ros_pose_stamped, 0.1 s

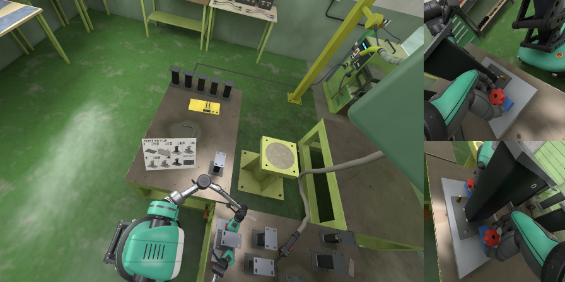R 568 38 64, 0 -1 -100, 74 67 -1, 31, tips 14 15 124, 15 78 125, 6 44 66, -10 41 57, -22 41 52. L 571 212 64, 0 0 -100, 36 93 0, 32, tips 15 -14 124, 15 -78 125, 6 -44 66, -10 -40 58, -22 -41 51. Base. Camera 278 17 1475, 3 54 -84, 98 16 14
right_pose: {position: {x: 0.5676, y: 0.0382, z: 0.0641}, orientation: {x: 0.405, y: 0.914, z: -0.003, w: 0.001}}
right_gripper: {position: 0.0314}
right_thumb: {thumb_x: 0.0141, thumb_y: 0.0148, thumb_z: 0.1244}
right_index: {index_x: 0.0152, index_y: 0.0784, index_z: 0.1254}
right_middle: {middle_x: 0.0062, middle_y: 0.0440, middle_z: 0.0657}
right_ring: {ring_x: -0.0102, ring_y: 0.0405, ring_z: 0.0575}
right_little: {little_x: -0.0222, little_y: 0.0411, little_z: 0.0516}
left_pose: {position: {x: 0.5710, y: 0.2124, z: 0.0643}, orientation: {x: -0.181, y: -0.983, z: -0.002, w: 0.001}}
left_gripper: {position: 0.0316}
left_thumb: {thumb_x: 0.0153, thumb_y: -0.0145, thumb_z: 0.1242}
left_index: {index_x: 0.0147, index_y: -0.0782, index_z: 0.1250}
left_middle: {middle_x: 0.0062, middle_y: -0.0440, middle_z: 0.0659}
left_ring: {ring_x: -0.0101, ring_y: -0.0405, ring_z: 0.0575}
left_little: {little_x: -0.0221, little_y: -0.0411, little_z: 0.0513}
base: {forward: 0.0000, left: 0.0000, turn_left: 0.000}

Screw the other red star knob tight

right_pose: {position: {x: 0.5670, y: 0.0387, z: 0.0652}, orientation: {x: 0.195, y: 0.981, z: -0.001, w: -0.001}}
right_gripper: {position: 0.0378}
right_thumb: {thumb_x: 0.0140, thumb_y: 0.0107, thumb_z: 0.1243}
right_index: {index_x: 0.0152, index_y: 0.0831, index_z: 0.1253}
right_middle: {middle_x: 0.0062, middle_y: 0.0442, middle_z: 0.0716}
right_ring: {ring_x: -0.0103, ring_y: 0.0405, ring_z: 0.0617}
right_little: {little_x: -0.0211, little_y: 0.0401, little_z: 0.0568}
left_pose: {position: {x: 0.5711, y: 0.2120, z: 0.0656}, orientation: {x: 0.041, y: -0.999, z: -0.001, w: -0.001}}
left_gripper: {position: 0.0376}
left_thumb: {thumb_x: 0.0158, thumb_y: -0.0104, thumb_z: 0.1241}
left_index: {index_x: 0.0148, index_y: -0.0815, index_z: 0.1250}
left_middle: {middle_x: 0.0062, middle_y: -0.0442, middle_z: 0.0718}
left_ring: {ring_x: -0.0101, ring_y: -0.0404, ring_z: 0.0618}
left_little: {little_x: -0.0214, little_y: -0.0395, little_z: 0.0565}
base: {forward: -0.0001, left: -0.0001, turn_left: 0.000}
